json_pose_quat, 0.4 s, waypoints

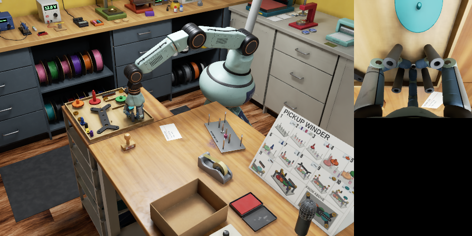R -365 -596 808, 0 0 -100, 84 54 0, 11, tips 0 -13 132, 12 7 132, -12 7 132. Base. Camera 546 -1802 1824, -40 72 -56, 87 49 1
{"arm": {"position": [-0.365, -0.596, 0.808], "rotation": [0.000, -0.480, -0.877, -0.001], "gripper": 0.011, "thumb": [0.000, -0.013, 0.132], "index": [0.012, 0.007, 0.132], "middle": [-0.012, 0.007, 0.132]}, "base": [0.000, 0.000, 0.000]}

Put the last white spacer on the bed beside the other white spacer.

{"arm": {"position": [-0.355, -0.594, 0.880], "gripper": 0.000, "thumb": [0.000, -0.011, 0.131], "index": [0.009, 0.005, 0.130], "middle": [-0.008, 0.005, 0.130]}}
